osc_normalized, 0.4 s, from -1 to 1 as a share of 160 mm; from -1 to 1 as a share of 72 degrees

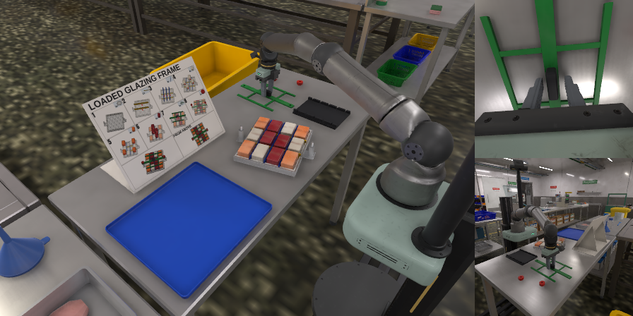R 715 -266 20, 0 0 -100, -6 -100 0, 35. Base. Camera -11 815 749, 49 -58 -65, -77 -63 -1

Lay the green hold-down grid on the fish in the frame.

[0.002, 0.003, -0.001, 0.000, 0.000, 0.000, 0.49, 0.000, 0.000, 0.000]
